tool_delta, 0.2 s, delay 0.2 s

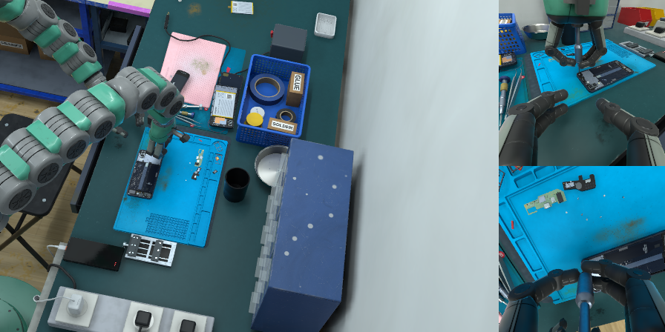R -63 1492 979, -1 100 0, -45 0 -89, 2, tips 0 -11 130, 12 7 131, -12 9 131. L -158 1479 1041, 66 51 -55, -64 0 -77, 40, tips 0 29 145, 12 -28 146, -12 -28 147. Camera 1531, 11 84 53, 99 -13 0

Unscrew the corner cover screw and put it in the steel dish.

R500501505500500500498t500503498i500497499m500497498 L500500500500500500501t500500500i500500500m500500500
